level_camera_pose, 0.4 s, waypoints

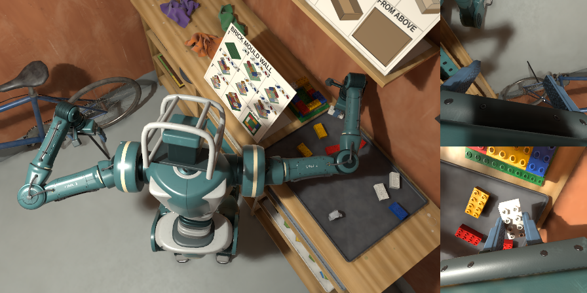R 491 1232 740, 0 100 0, 44 0 90, 31. L -519 1202 597, 0 100 0, -100 0 4, 110. Base. Camera 1320, 0 91 42, 100 0 0
R623808435500600500544500590031 L370801399500600500400500504110 B500500500

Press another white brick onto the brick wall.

R607807464500600501579500561023
